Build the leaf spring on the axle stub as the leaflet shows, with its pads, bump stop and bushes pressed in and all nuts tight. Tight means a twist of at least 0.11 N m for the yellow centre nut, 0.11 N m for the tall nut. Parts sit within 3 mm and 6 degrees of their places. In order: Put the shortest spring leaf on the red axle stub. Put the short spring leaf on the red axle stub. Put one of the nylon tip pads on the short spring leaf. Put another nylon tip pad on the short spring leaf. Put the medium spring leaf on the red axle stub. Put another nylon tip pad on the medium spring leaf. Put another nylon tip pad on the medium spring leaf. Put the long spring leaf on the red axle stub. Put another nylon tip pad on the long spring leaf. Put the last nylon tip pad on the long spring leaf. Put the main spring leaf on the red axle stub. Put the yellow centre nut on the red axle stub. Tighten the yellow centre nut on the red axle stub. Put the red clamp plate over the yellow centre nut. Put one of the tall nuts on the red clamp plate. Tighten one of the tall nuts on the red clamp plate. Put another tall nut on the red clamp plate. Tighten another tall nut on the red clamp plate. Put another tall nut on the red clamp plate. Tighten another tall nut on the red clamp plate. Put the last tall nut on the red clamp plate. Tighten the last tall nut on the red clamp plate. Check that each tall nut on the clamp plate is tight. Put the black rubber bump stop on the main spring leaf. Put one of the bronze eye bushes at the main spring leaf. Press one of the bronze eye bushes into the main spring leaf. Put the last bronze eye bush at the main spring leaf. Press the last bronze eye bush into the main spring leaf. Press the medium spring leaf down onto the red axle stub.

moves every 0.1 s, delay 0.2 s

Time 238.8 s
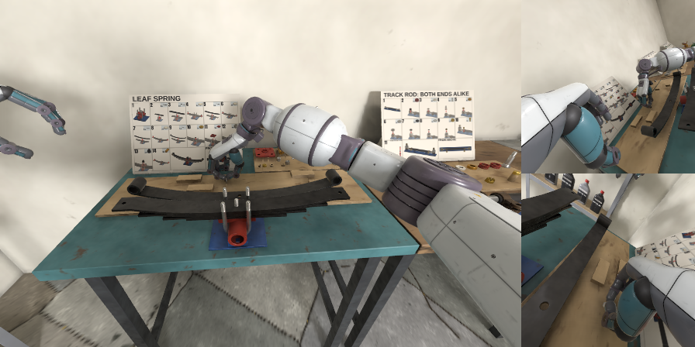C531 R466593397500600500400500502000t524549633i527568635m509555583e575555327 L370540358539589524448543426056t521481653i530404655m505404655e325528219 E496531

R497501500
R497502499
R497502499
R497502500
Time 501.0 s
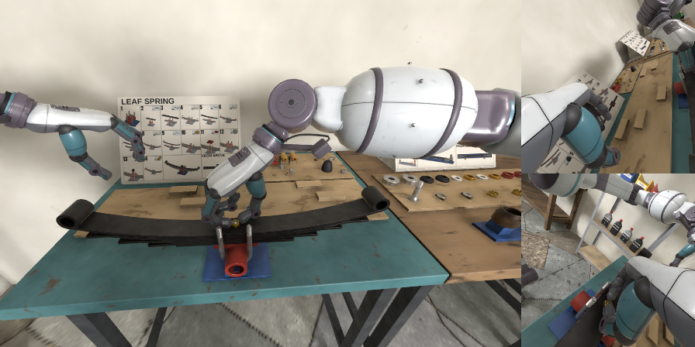C531 R482573325494600497408493462002t525541633i527574635m509554588e616522309 L412555356519597518431526432057t521481653i530403655m506404655e329522232 E496531

R501501500500515500500i503486493m500500496e510488490
R501501500500518500500t500515493
R501501500500519500500i502485492m500501497
R501501499500519500500t501516492
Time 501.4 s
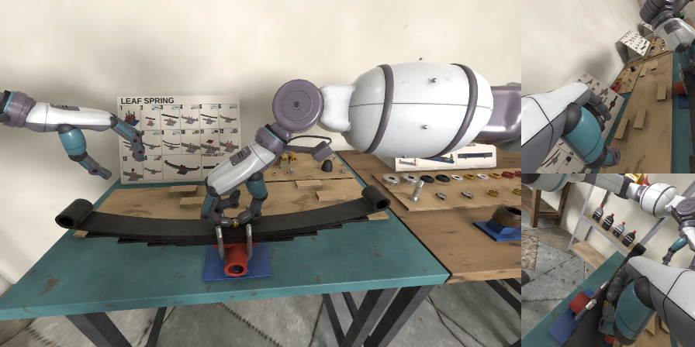C531 R482572325493600498403493476002t525542633i528574636m509554583e618519307 L412554356519597518431526432057t521481653i530403655m506404655e329522232 E496531

R501501499500519500500i503484491e509480488
R501501499500520500500
R500501499500520500500
R500501498501519500500t501517491i500483489m500501499
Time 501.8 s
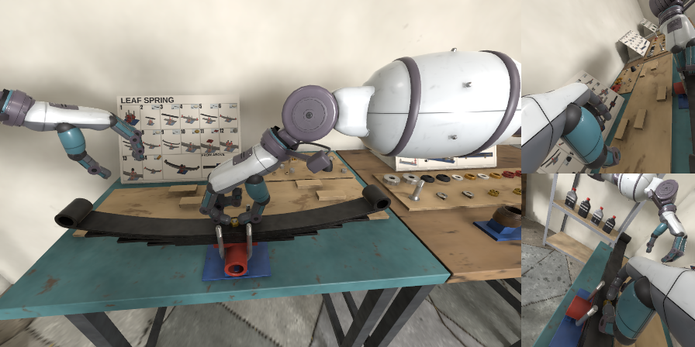C531 R482572325493600499400493503002t525542633i529574636m509555580e622512302 L412554356519596518431526432057t521481653i530403655m506404655e329522232 E496531

R500501499501517500500
R500501500501511501500
Rt504518492i504482490m500500499e502501499
R501501502500501500500
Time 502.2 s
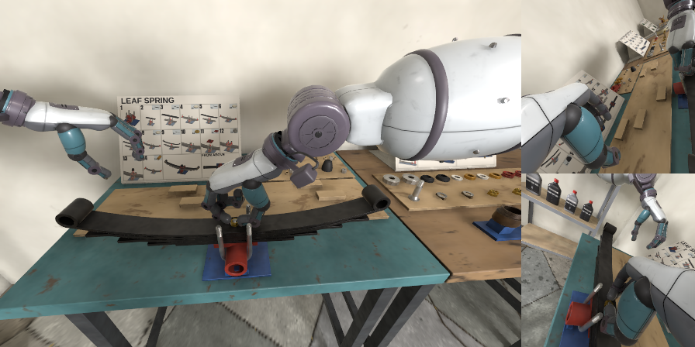C531 R482572325494600502404493528002t523542633i527573636m509556580e623504299 L412554356519596518431526432057t521481653i530403655m506404655e329522232 E496531

hold
R500501502
Rt503514494i503486493
Rt501505498i501495498
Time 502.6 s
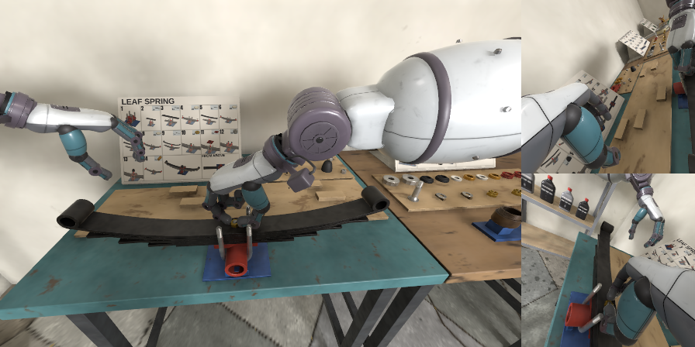C531 R482573325493600502405493530002t524542633i527573636m509556579e623505299 L412555356519597518431526432057t521481653i530403655m506404655e329522232 E496531

Rt499500500i499501500
Rt499499500i499501500
Ri499502500
Rt500498500
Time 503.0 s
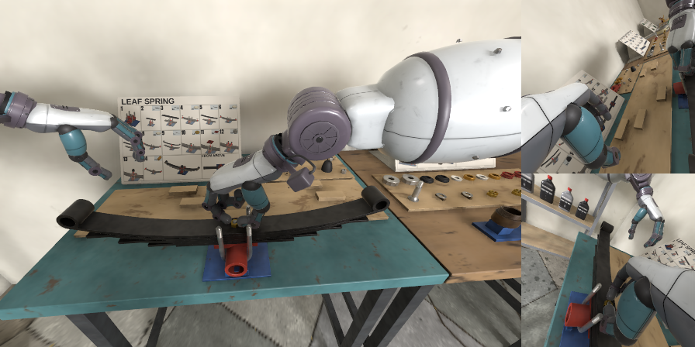C531 R482573325493600502405493530002t524542633i527573636m509556579e623505299 L412555356519596518431526432057t521481653i530403655m506404655e329522232 E496531

Rt500497500i499503500
Rt500497500
Rt500499500i500502500
hold
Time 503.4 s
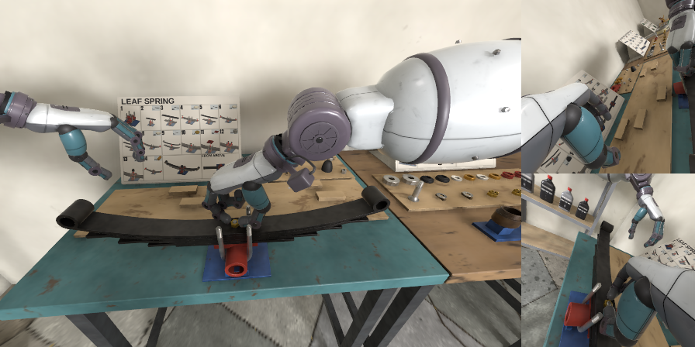C531 R482573325493600502405493530006t523539633i526576636m509556579e623505299 L412555356519597518431526432057t521481653i530403655m506404655e329522232 E496531

R500500500500499500500
R500500500500492500500i500501500m500499503
R500500500500485500500i500500499m500499507
R500501501500482500500m500500507
R499501501500481500500t501501500m500500508
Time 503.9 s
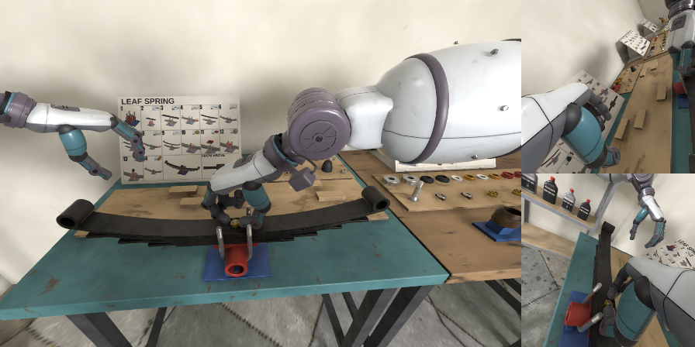C531 R483573325493600502404493526007t523539633i526577636m509556579e623506299 L412555356519596518431526432057t521481653i530403655m506404655e329522232 E496531

R499500500499481500500m500500507
R499500500499481500500m500499506e493516510
R499501500500481500500
R499501500500481500500
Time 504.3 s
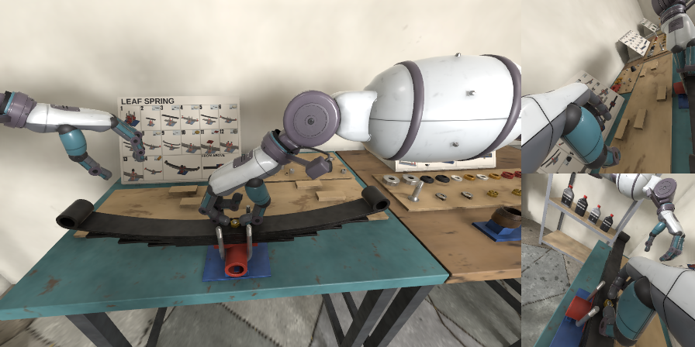C531 R482573325493600500400493496006t524539633i526577635m509555590e621515303 L412555356519597518431526432057t521481653i530403655m506404655e329522232 E496531

R499500500499481500500
R499500500499482500500e488510511
R499500500500489499500
R499500501500496499500
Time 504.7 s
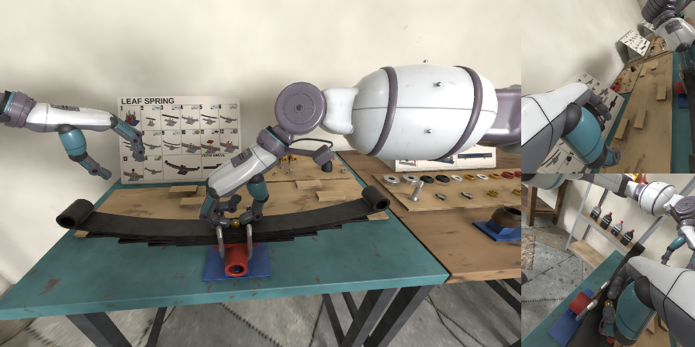C531 R482573325493600498404493471005t524540633i526577635m509554592e618521307 L412555356519597518431526432057t521481653i530403655m506404655e329522232 E496531

hold
hold
Rt499500500i500498500
Ri500495500
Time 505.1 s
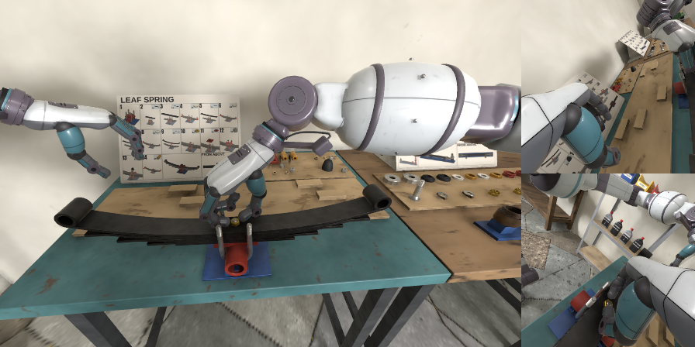C531 R482572325493600497408493462006t525539633i526577635m509554592e616520309 L412554356519596518431526432057t521481653i530403655m506404655e329522232 E496531

hold
Ri501495500
Rt500504498i500497498
Rt501511495i502492495m500500497
Rt502517492i503486491m500499496
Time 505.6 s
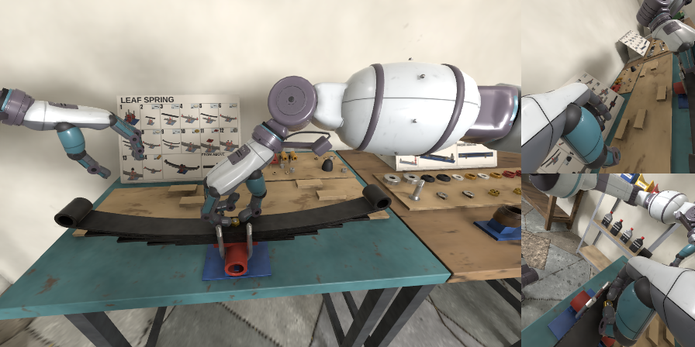C531 R482572325494600497408493462004t524539634i527573636m509554592e616520309 L412554356519596518431526432057t521481653i530403655m506404655e329522232 E496531

Rt502518492i503484491
Ri503483491m500500496
Rm500500496
R500501500500501500500t501514494i503486492m500500496
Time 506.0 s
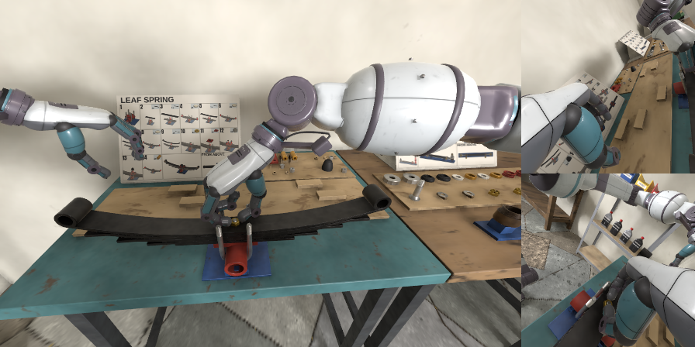C531 R482572325494600497408493462002t525541633i527574635m509553589e616520309 L412554356519597518431526432057t521481653i530403655m506404655e329522232 E496531

R500501499500508500500t500510495i502489494m500500496
R500501499500515500500t500512495i502487493m500500496
R501501499500518500500t501514494i503486492m500500496
R501501499500519500500t501516493i503484491m500501497e511483488
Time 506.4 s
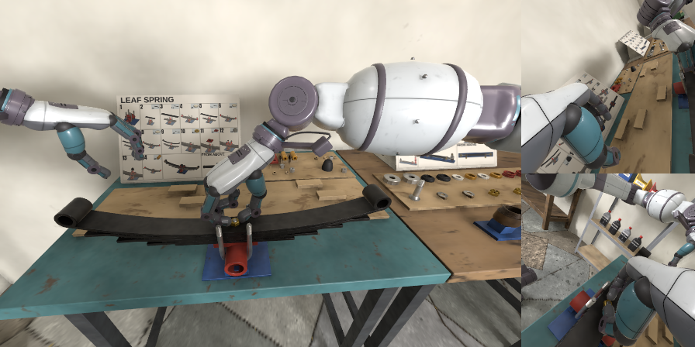C531 R482572325493600498406493466002t525541633i527574636m509554584e617519308 L412554356519597518431526432057t521481653i530403655m506404655e329522232 E496531

R501501499500519500500t502517492i504483490m500501498
R501501499500519500500m500502498
R501501499500519501500
R501501498501520501500t503517492e505478488
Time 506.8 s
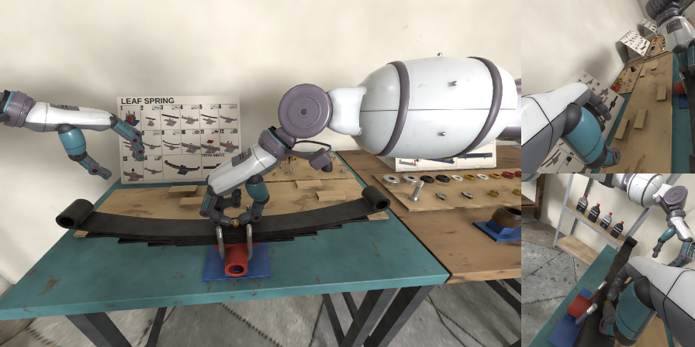C531 R482573325493600499400493493003t524541633i528574636m509555580e621514303 L412555356519596519431526432057t521481653i530403655m506404655e329522232 E496531

R501501499501520500500
R500501500500518500500e501486494
R499501500500511500500t507516492
hold
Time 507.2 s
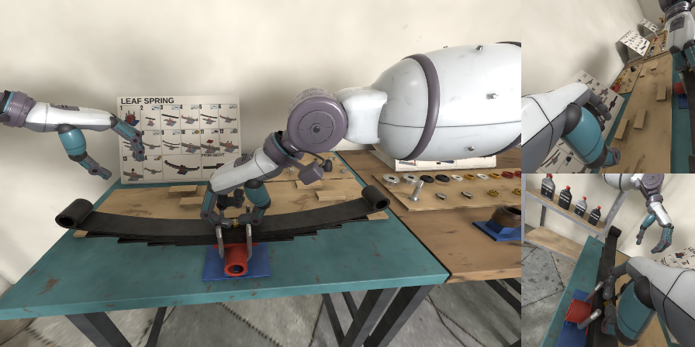C531 R483573325493600501402493521000t521542633i536571635m509556579e623506299 L412554356519597518431526432057t521481653i530403655m506404655e329522232 E496531

hold
Ri494485490
Rt506513494
Rt502504498i497494496
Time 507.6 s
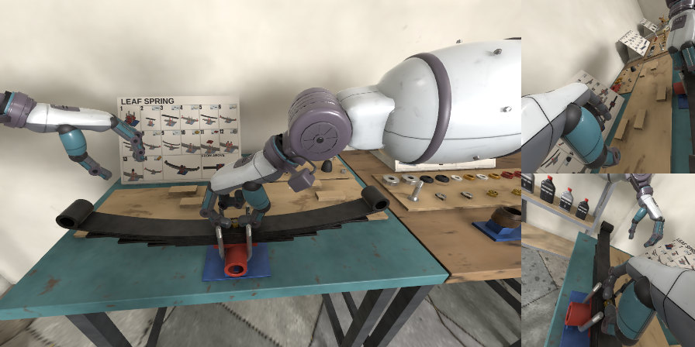C531 R483573325493600502405493530000t522542633i536571635m509556579e623505298 L412555356519597518431526432057t521481653i530403655m506404655e328522232 E496531

R499501500t499500500i500501500
Rt500499500
Ri501502500
Rt500499500i501502500
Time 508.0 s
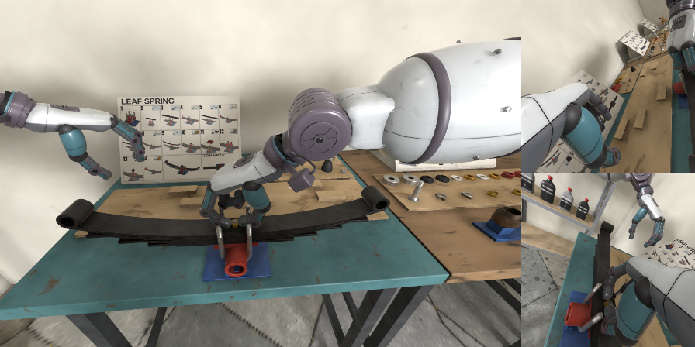C531 R483573325493600502405493530001t522541633i536570635m509556579e623505299 L412555356519597518431526432057t521481653i530403655m506404655e329522232 E496531

Rt501497500i498505500m500499504
Rt502497501i497505501m500499507
R500500500t502497501
Rt501500500i496502500m500499506
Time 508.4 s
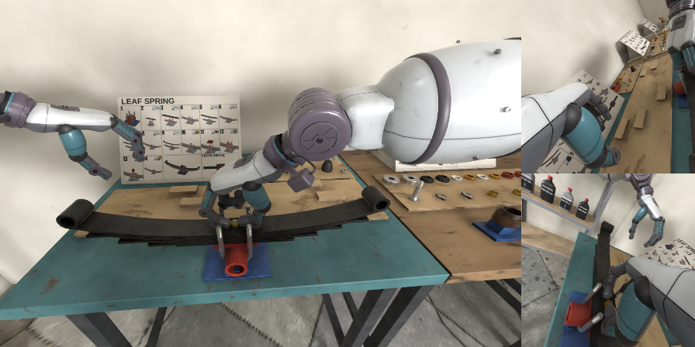C531 R483573325493600502405493530003t522540632i536573635m509556579e623505299 L412555356519597518431526432057t521481653i530403655m506404655e329522232 E496531

R500500500500499500500i496501500m500499506
R500500500500493500500i495500500m500500506
R500500500500485500500t501501500i497500500
R499500501500481500500i498500500m499501502
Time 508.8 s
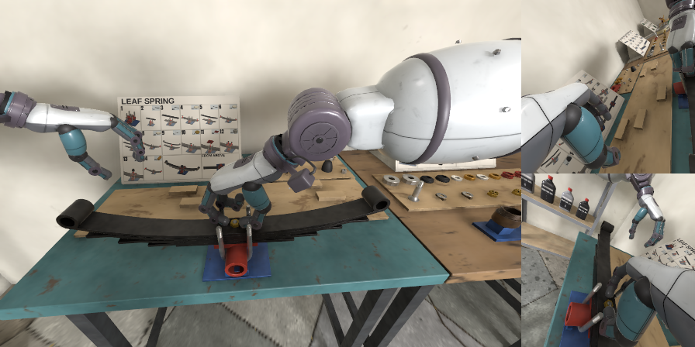C531 R483573325493600502405493530006t523538633i531577636m509554588e623505299 L412555356519596518431526432057t521481653i530403655m506404655e329522232 E496531

R499500501500481500500i498500500
R499500501499481500500m500500501
R499500500499481500500e493516510
R498500500500481500500
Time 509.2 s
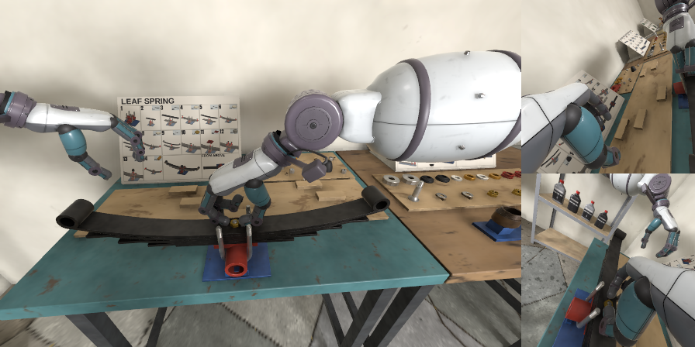C531 R482573325493600501400493506006t524539633i528577636m508555592e622511301 L412555356519597518431526432057t521481653i530403655m506404655e329522232 E496531

R498500500500481500500
R499501501499481500500
R500501500499483500500e487512511
R500500500500489500500
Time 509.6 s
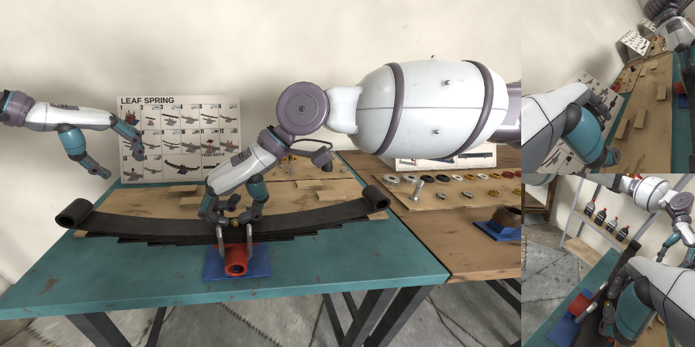C531 R482573325493600499403493478006t524539633i527577636m509554593e619518306 L412554356519597518431526432057t521481653i530403655m506404655e329522232 E496531

hold
hold
hold
Rt500501501i500498500
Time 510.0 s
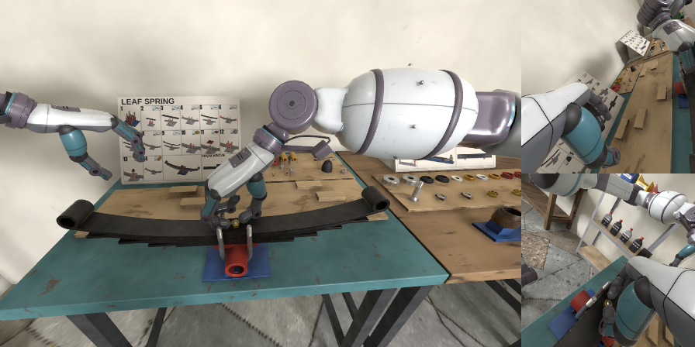C531 R482574325493600498408493462006t524539633i527577636m509554593e616522309 L412555356519597518431526432057t521481653i530403655m506404655e329522232 E496531

Rt500504501i501494500
Rt500505500
Rt499499500i500494500
Rt500503498i500497498
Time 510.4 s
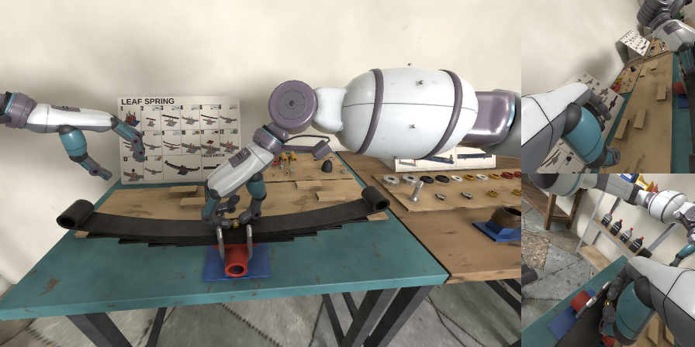C531 R482574325493600497408493462003t525541634i527574636m509554593e616522309 L412555356519597518431526432057t521481653i530403655m506404655e329522232 E496531

Rm500500498
Rt500506498i501496497m500500497
Rt500505498
R500501500500501500500t500505498m500500498
R500501500500507500500t500506498i501495498m500500498
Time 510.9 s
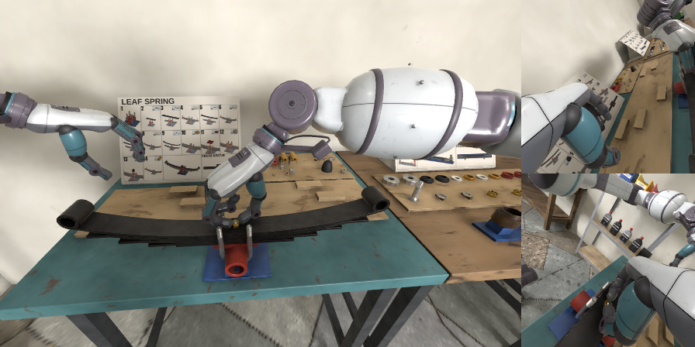C531 R482574325493600497408493462002t525541633i527573635m509555590e616522309 L412555356519597518431526432057t521481653i530403655m506404655e329522232 E496531

R501500500500514499500
R501500500500518500500e511486489
R501500500500519500500t501507497i501493497m500500498
R501501500500520500500
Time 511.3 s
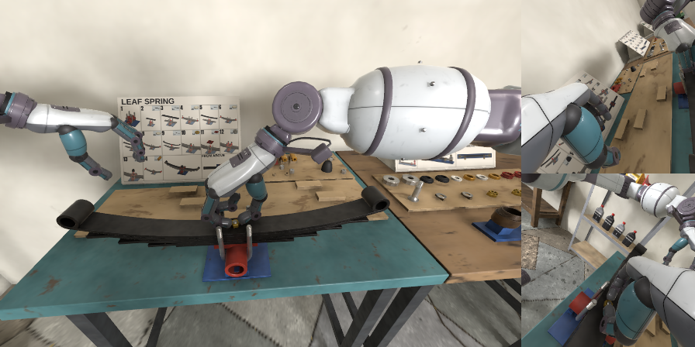C531 R482573325494600498403493475002t524541634i527573636m509555588e618520307 L412555356519596518431526432057t521481653i530403655m506404655e329522232 E496531

R501501501500519500500t502508496i501492496m500500498e509480488
R501501500500519501500
R501500500500519501500t502509496i502491496m500500499
R501500500500519500500m500500499
